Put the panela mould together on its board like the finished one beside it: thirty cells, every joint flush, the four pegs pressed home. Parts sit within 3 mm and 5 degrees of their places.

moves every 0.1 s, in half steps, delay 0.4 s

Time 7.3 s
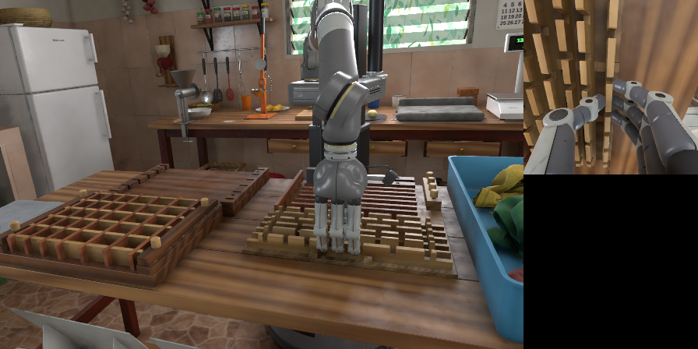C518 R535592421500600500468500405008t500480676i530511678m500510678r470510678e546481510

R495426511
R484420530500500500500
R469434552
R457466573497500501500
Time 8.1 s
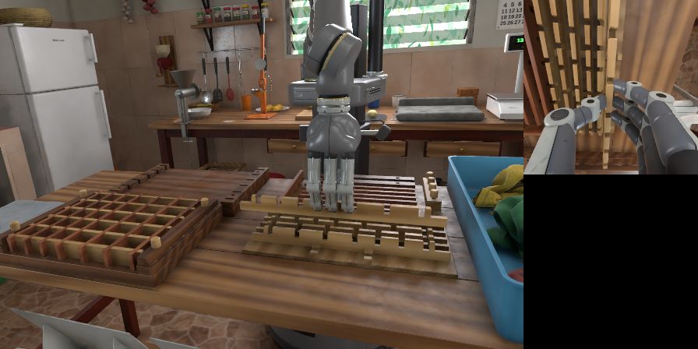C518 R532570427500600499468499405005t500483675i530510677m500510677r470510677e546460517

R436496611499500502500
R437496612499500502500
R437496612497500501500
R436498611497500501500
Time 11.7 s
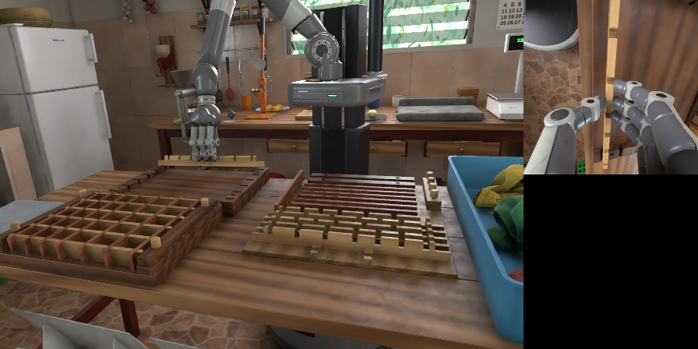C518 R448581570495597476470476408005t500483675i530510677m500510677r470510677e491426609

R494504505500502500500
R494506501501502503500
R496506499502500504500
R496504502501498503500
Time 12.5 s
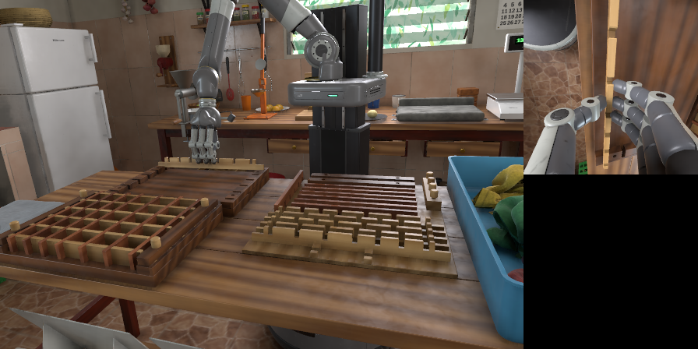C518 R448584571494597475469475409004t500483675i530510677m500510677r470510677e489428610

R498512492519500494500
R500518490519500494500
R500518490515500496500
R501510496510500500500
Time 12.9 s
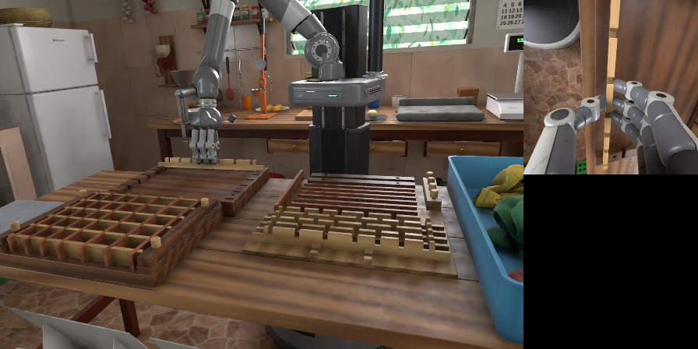C518 R448584572494597476471476408005t500483675i530511677m500510677r470510677e489428610

R501502498504500501500
hold
hold
Rt500511496i500494498m500494498r500495498
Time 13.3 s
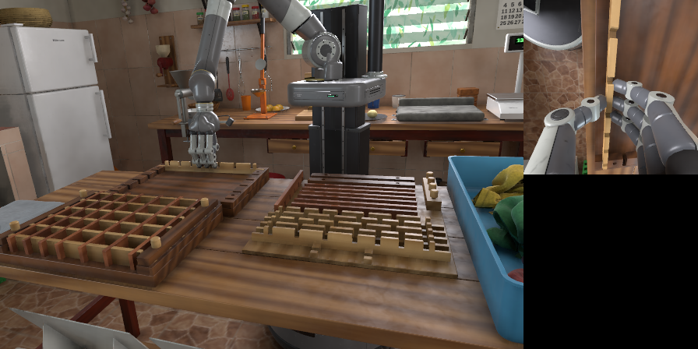C518 R448587570498599488470488405004t500483675i530511677m500510677r470510677e488429594

Rt500499500i500499500m500499500r500499500
Rt500498500i500501500m500501500r500501500
Rt500498500i500503500m500503500r500503500
hold
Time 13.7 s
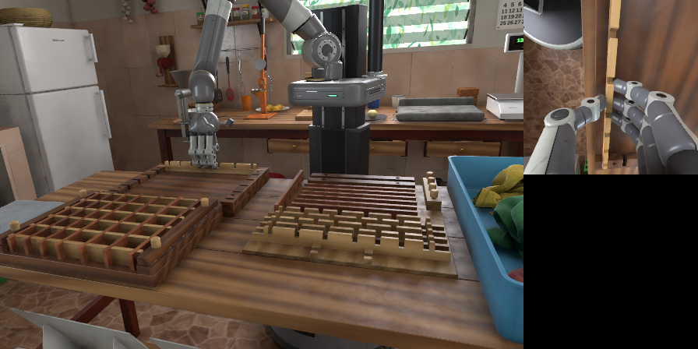C518 R448587570498599490470490405004t500483675i530511677m500510677r470510677e489429591

R500502500
R500490500
R500468500
R505450493
R512442482i500502500m500502500r500502500
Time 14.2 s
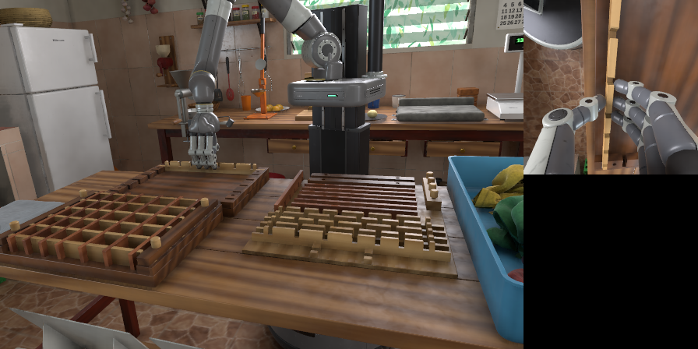C518 R448588570498599490470490405010t500480675i530513678m500513678r470513677e488429591

R528452456501500498500t500501500i500504500m500504500r500504500
R547474421503500499500
R560490398503500499500t500500501
R566496393504500498500
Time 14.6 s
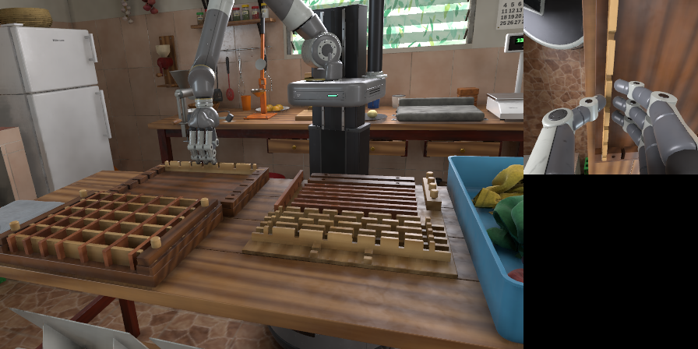C518 R448582570498599490470489405011t500480675i530514678m500514678r470513677e493425592

R566496393r500501500
R566496393
R566496393501500498500r500501501
R568496394503500499500
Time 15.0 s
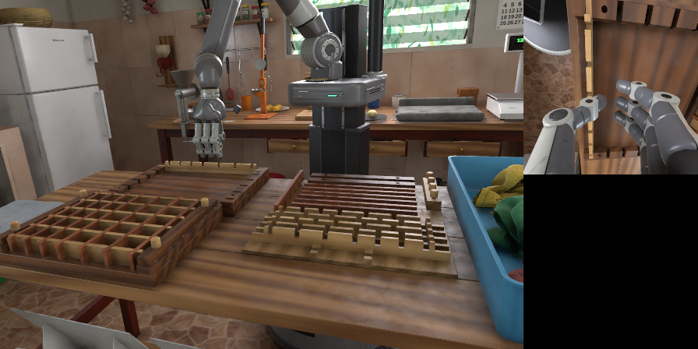C518 R458575554498600491470491405014t500481675i530517678m500517678r470517677e503420583

R568498394
R566498393m500501500
R565498394501502498500
R565498394
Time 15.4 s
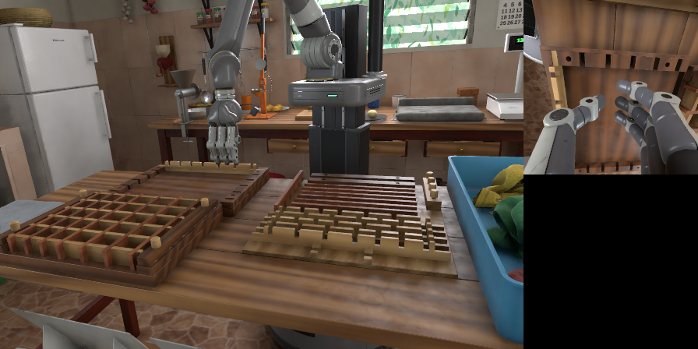C518 R473574531499600493469493405015t500480676i530518678m500517678r470518678e512420568

R566500393501500498500
R566500393
R565502394502500501500
R567502395502500501500
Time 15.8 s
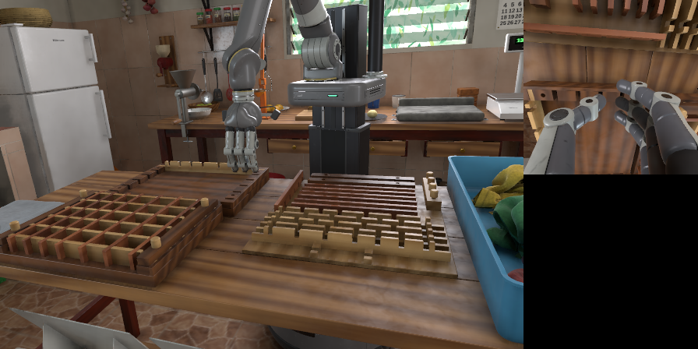C518 R487573507499600495469495405015t500480676i530518678m500518678r470518678e523423555

R568502394501500498500
R566502393
R564504393500500500500
R565504394500500500500
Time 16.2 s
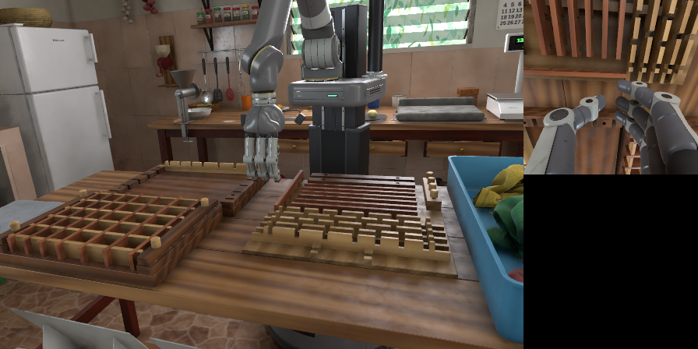C518 R502573484499600497468496405015t500480676i530518678m500518678r470518678e532429543

R568504394500500500500
R565502394500500500500
R562510399501500498500
R555524409
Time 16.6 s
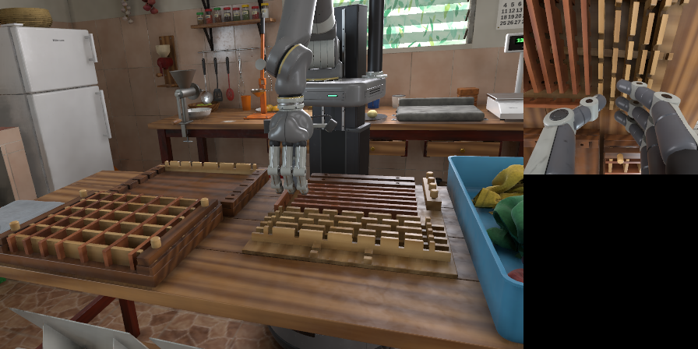C518 R517574460499600498468498405015t500480676i530518678m500518678r470518678e540438531

R541538433
R520546468
R506538492
R498518499
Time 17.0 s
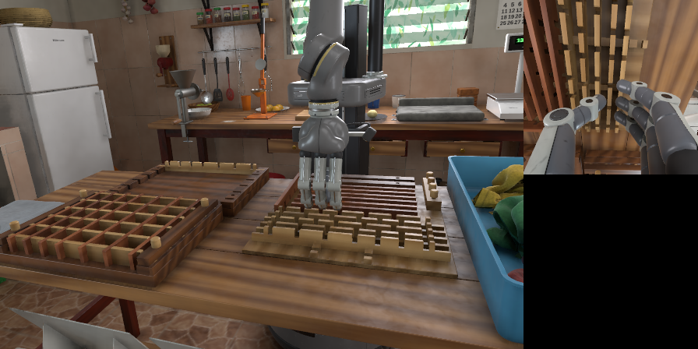C518 R532575437500600500468500405015t500480676i530518678m500518678r470518678e547454520

hold
hold
R499500502500500500500
R499500502
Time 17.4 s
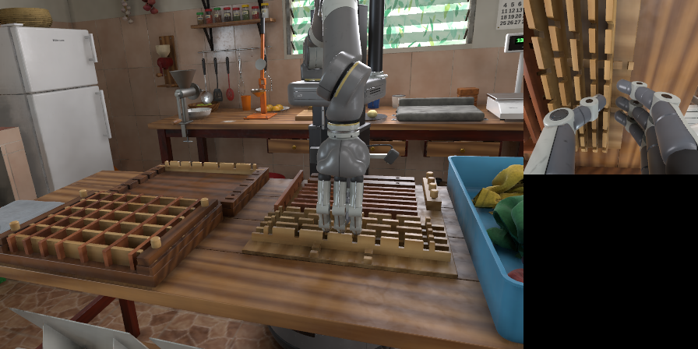C518 R538584428500600501468501405015t500480676i530518678m500518678r470518678e550467514

hold
R501506503
R501522503
R499528502
R498522499
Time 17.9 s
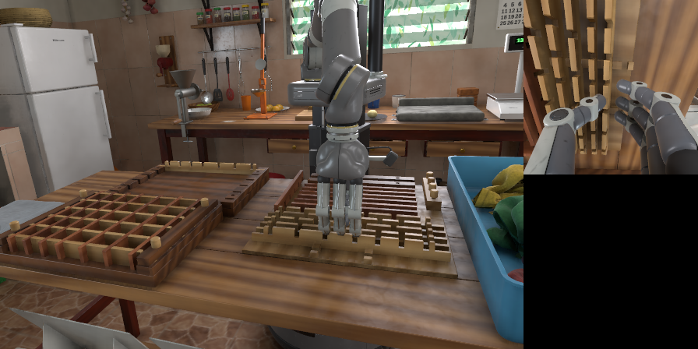C518 R537585428500600500468500405015t500480676i530518678m500518678r470518678e549467514

R498516499
R500514500
R500512500
hold
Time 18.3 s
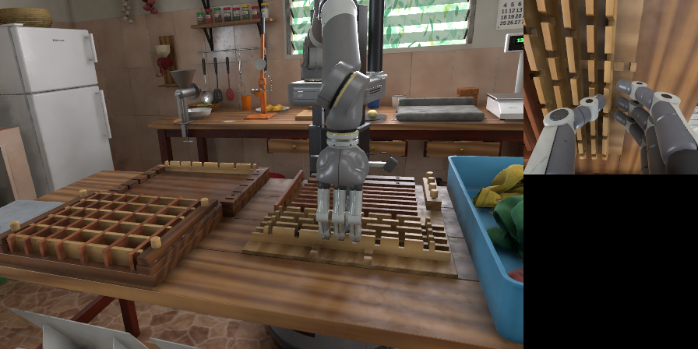C518 R537588429500600500468500405015t500480676i530518678m500518678r470518678e549469513

hold
Rt500499500
hold
Rt500499500i500496500m500496500r500494500
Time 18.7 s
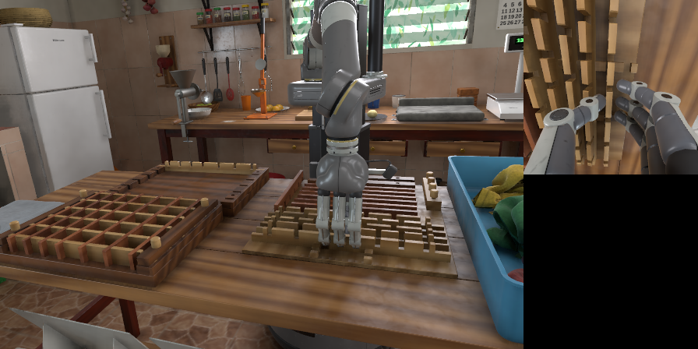C518 R537591428500600500468500405015t500480676i530518678m500518678r470518678e549471512

Rt500499500
Ri500495500m500496500r500494499
Ri500495500m500496500r500494499
Ri500495500m500496500r500494499
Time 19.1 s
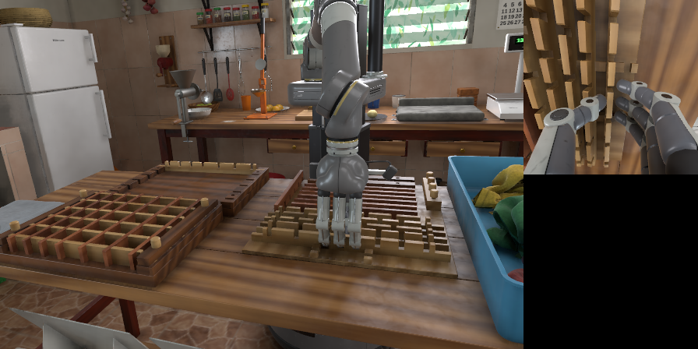C518 R537592428500600500468500405015t500481676i530518678m500518678r470518678e549471512

Ri500495500m500496500r500499500
Ri500500499m500495500r500501500
Ri500501500m500495500
R499490502t500504499i500497499m500499499r500496499
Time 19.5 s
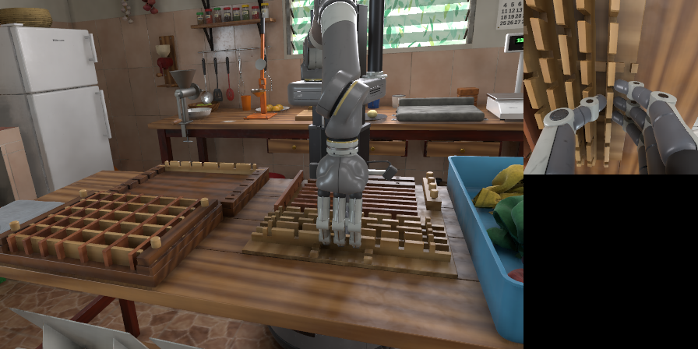C518 R537592428500600500468500405010t500481675i530513678m500514678r470512678e549471512

R499472502t500513495i500491497m500494497r500492497
R500454500t500521491i500487495m500490495r500488495
R500440500t500523490i500488495m500489495r500488495
R497430505500504500500t500522490i500488495m500488495
